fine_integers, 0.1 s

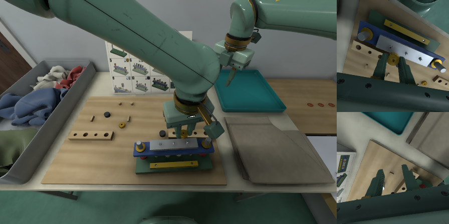R 579 -202 198, 0 0 -100, -74 -67 0, 39. L 375 -46 161, 0 0 -100, -24 97 0, 25. Base. Head 0 50. Camera 172 -1 498, 64 0 -77, 0 -100 0
57932,-20157,19831,-28671,12791,61,3948,37548,-4601,16121,-3773,31186,52,2483,0,0,0,-19,8742

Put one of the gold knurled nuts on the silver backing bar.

57941,-20138,19832,-28668,12787,52,3948,36239,-5941,16180,-4445,31091,65,0,1,-2,-1,-30,8742
